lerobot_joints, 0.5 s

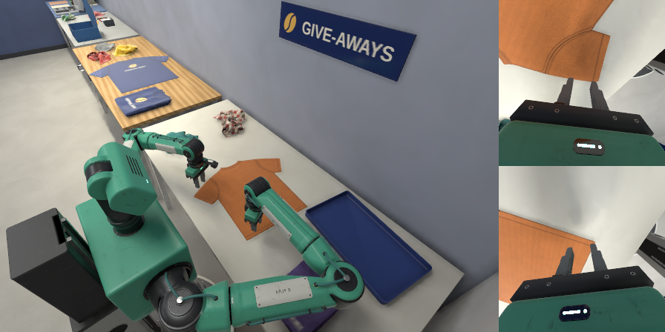R joints 90 32 -84 122 -87 96 -24, 443 -79 93, 0 0 -100, -92 -40 0, 34. L joints 64 66 -58 137 88 -103 2, 391 279 69, 0 0 -100, -92 -40 0, 34. Torso joints 505. Base. Camera 71 -511 950, 45 57 -69, 79 -62 0
{"right_j1.pos": 89.8, "right_j2.pos": 32.3, "right_j3.pos": -83.6, "right_j4.pos": 122.0, "right_j5.pos": -86.8, "right_j6.pos": 95.7, "right_j7.pos": -23.8, "right_grip.pos": 31, "left_j1.pos": 64.3, "left_j2.pos": 65.6, "left_j3.pos": -58.5, "left_j4.pos": 137.4, "left_j5.pos": 88.4, "left_j6.pos": -102.9, "left_j7.pos": 2.5, "left_grip.pos": 31, "t1.pos": 505.2, "forward.pos": 0.0, "left.pos": 0.0, "turn_left.pos": 0.0}

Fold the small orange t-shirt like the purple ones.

{"right_j1.pos": 87.2, "right_j2.pos": 30.4, "right_j3.pos": -87.2, "right_j4.pos": 123.2, "right_j5.pos": -91.4, "right_j6.pos": 92.6, "right_j7.pos": 0.3, "right_grip.pos": 31, "left_j1.pos": 62.0, "left_j2.pos": 63.7, "left_j3.pos": -60.7, "left_j4.pos": 140.1, "left_j5.pos": 84.9, "left_j6.pos": -101.6, "left_j7.pos": -14.8, "left_grip.pos": 31, "t1.pos": 504.5, "forward.pos": 0.0, "left.pos": 0.0, "turn_left.pos": 0.0}
